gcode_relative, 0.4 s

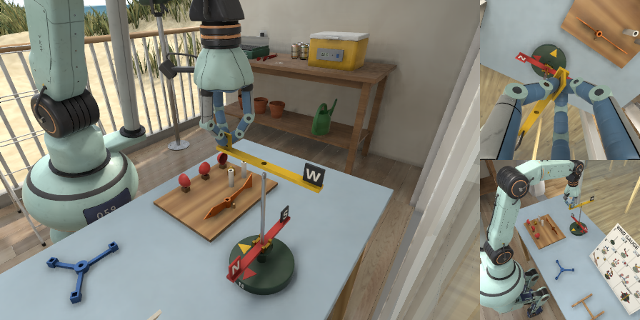R 469 77 1037, 0 0 -100, 0 100 0, 0, tips 0 -9 145, 5 5 145, -5 5 144. Base. Camera 758 -238 1240, -55 66 -51, 78 63 -2

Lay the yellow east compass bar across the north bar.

G91 G1 X0.1 Y3.2 Z-4.8 A-3.8 B0.0 C0.0 S36.0
